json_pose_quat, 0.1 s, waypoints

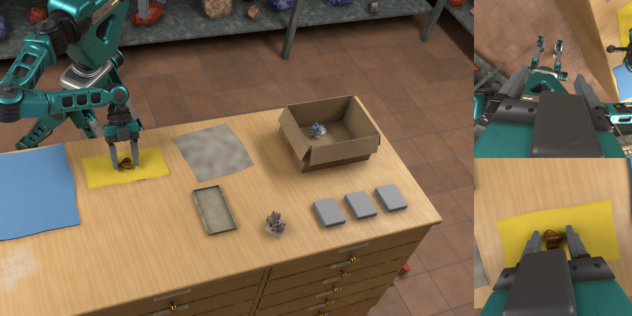R 413 -383 20, 41 -41 -82, -71 -70 0, 52. L 283 -21 317, 0 0 -100, 0 -100 0, 94. Camera 1009 -1305 1319, -18 64 -74, 90 42 14
{"right": {"position": [0.413, -0.383, 0.020], "rotation": [0.116, 0.880, -0.366, 0.280], "gripper": 0.052}, "left": {"position": [0.283, -0.021, 0.317], "rotation": [0.001, 1.000, 0.000, 0.000], "gripper": 0.094}}

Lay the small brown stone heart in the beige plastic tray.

{"right": {"position": [0.413, -0.383, 0.022], "rotation": [0.114, 0.883, -0.365, 0.272], "gripper": 0.049}, "left": {"position": [0.283, -0.021, 0.316]}}
